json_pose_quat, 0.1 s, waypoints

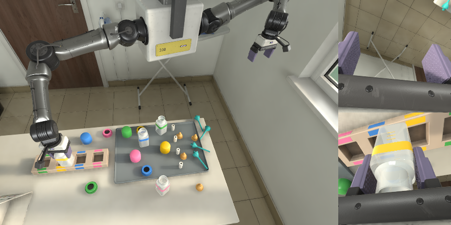R 377 -659 154, 0 0 -100, -34 -94 0, 51. L 355 346 429, 0 0 -100, 0 -100 0, 94. Base. Camera 932 -425 940, -58 30 -76, 40 92 5
{"right": {"position": [0.377, -0.659, 0.154], "rotation": [0.001, 0.985, -0.170, 0.002], "gripper": 0.051}, "left": {"position": [0.355, 0.346, 0.429], "rotation": [0.001, 1.000, 0.001, 0.001], "gripper": 0.094}, "base": [0.000, 0.000, 0.000]}

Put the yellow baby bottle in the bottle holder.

{"right": {"position": [0.330, -0.681, 0.140], "rotation": [0.002, 0.986, -0.165, 0.002], "gripper": 0.041}, "left": {"position": [0.355, 0.346, 0.430], "rotation": [0.000, 1.000, 0.001, 0.000]}}
